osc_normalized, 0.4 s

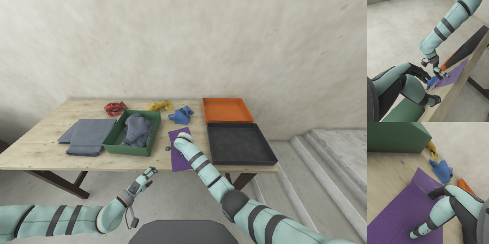R 538 10 811, 2 0 -100, 100 -1 2, 81, tips 12 -10 103, 18 89 104, 3 90 105. L 337 139 861, 60 -38 -71, -60 37 -71, 44, tips 13 -11 105, 18 -67 106, 3 -68 105. Base. Head 0 40. Camera 114 1 1428, 71 0 -70, 0 -100 0

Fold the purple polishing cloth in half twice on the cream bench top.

[-0.092, 0.001, -0.002, 0.000, -0.008, 0.018, -1.00, 0.011, 0.014, -0.004, 0.000, 0.000, 0.000, 0.000, 0.000, 0.000, 0.000, 0.000, 0.000, 0.000, 0.000, 0.000, -0.09, 0.000, 0.000, 0.000, 0.000, 0.000, 0.000, 0.000, 0.000, 0.000, 0.000, 0.000, 0.000, 0.000, 0.000]
